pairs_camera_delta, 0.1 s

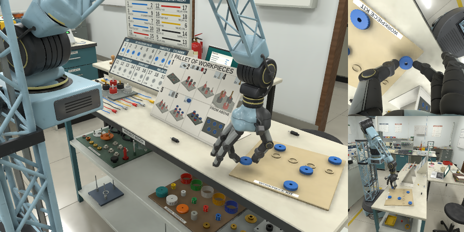R 228 127 964, -1 91 41, -100 -1 0, 34, tips 0 -30 176, 30 97 176, 0 28 178, -30 97 176. Base. Camera 566, -1 -91 -41

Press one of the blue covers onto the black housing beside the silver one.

position x=+0 y=-19 z=-10 rotation rx=+0.0 ry=+0.0 rz=+0.1 grip=-15 thumb thumb_x=+0 thumb_y=+7 thumb_z=-2 index index_x=+0 index_y=+0 index_z=+0 middle middle_x=+0 middle_y=-10 middle_z=-3 ring ring_x=+0 ring_y=+0 ring_z=+0 | base forward=+0 left=+0 turn_left=+0.0
